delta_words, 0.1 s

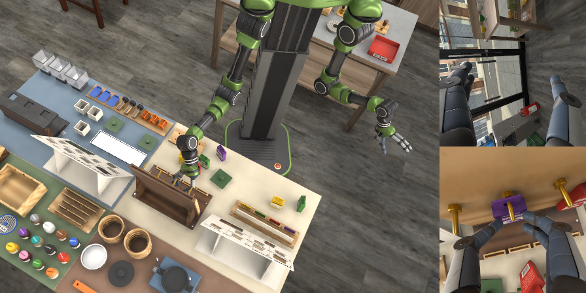R -53 1666 707, -35 84 -41, -79 -4 61, 32, tips 0 -25 145, 12 24 147, -12 24 147. L 974 1542 880, 55 50 -67, -31 87 38, 126, tips 0 75 145, 12 -74 147, -12 -74 147. Base. Camera 2602, 7 87 49, 100 -8 0

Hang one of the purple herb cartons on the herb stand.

R left 1 down 1 near 1 tipaway 0 close 1t500500500i500500500m500500500 L right 0
